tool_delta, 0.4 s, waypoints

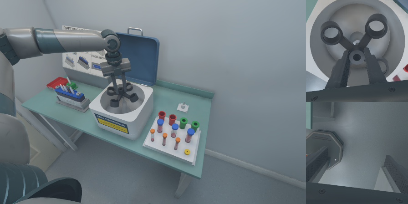R 535 210 104, 0 100 0, 94 0 -35, 128. L -171 467 548, 0 100 0, 92 0 39, 31. Base. Head 21 45. Camera 690, 0 71 70, 100 0 0

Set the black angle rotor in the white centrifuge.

R500500500500500500500 L498501523500500500490 B500500500
